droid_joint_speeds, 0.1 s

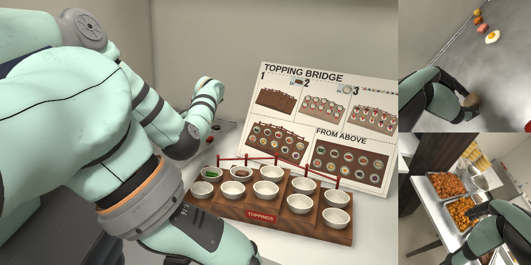R joints 80 83 -64 141 -143 94 -127, 390 -210 284, 0 0 -100, 100 0 0, 81, tips 13 -10 103, 18 89 104, 3 89 105. L joints 43 11 96 91 -41 -107 106, 158 623 26, 0 0 -100, 97 -26 0, 9, tips 13 -24 105, 13 -55 105, 6 -36 60. Torso joints 325. Base. Camera 420 -430 557, -18 89 -43, 98 19 0

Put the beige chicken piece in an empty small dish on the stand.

[0.00, 0.00, 0.00, 0.00, 0.00, 0.00, 0.00, 0.00, 0.000, 0.000, 0.000, 0.000, 0.000, 0.000, 0.000, 0.000, 0.000, 0.04, -0.01, -0.01, 0.07, -0.02, -0.04, -0.03, 0.93, 0.000, 0.000, 0.000, 0.000, 0.000, 0.000, 0.000, 0.000, 0.000, 0.000, 0.000, 0.000, 0.00]
